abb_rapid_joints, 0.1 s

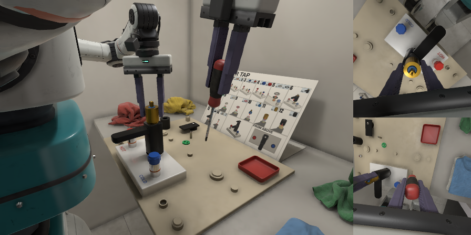R joints 115 42 -91 109 -63 87 -111, 395 -112 303, 0 21 -98, 0 -98 -21, 29. L joints 78 31 -68 125 90 -109 -36, 332 98 192, 1 -1 -100, -79 61 -1, 46. Torso joints 357. Base. Camera 117 -397 382, 49 79 -36, 85 -53 -2
T_ROB_R: MoveAbsJ [114.8,42.2,-90.9,109.2,-62.8,87.3,-111.3], vmax, fine, tool0;
T_ROB_R: g_MoveTo 28.6;
T_ROB_L: MoveAbsJ [78.1,30.9,-67.5,124.9,90.3,-108.7,-35.8], vmax, fine, tool0;
T_ROB_L: g_MoveTo 45.6;
Set_torso [356.8];
Set_base [0.0,0.0,0.0];

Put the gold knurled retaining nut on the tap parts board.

T_ROB_R: g_MoveTo 0.3;
T_ROB_L: g_MoveTo 41.6;
Set_base [-0.2,0.0,0.0];
